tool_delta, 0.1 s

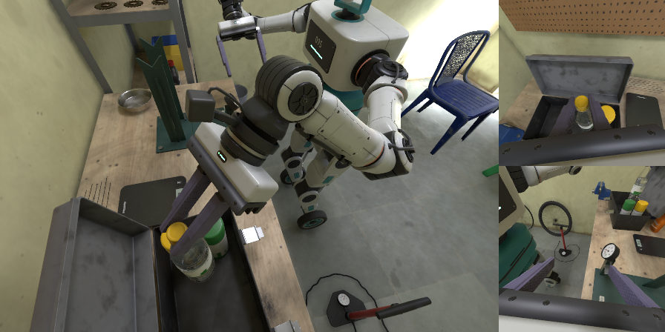R -4 435 773, 28 67 -69, -95 7 -31, 128. L -107 328 116, -59 69 -41, -58 0 82, 30. Camera 673, 1 80 60, 100 -1 0

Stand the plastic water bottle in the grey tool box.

R500499499500500500500 L495502503500500500487
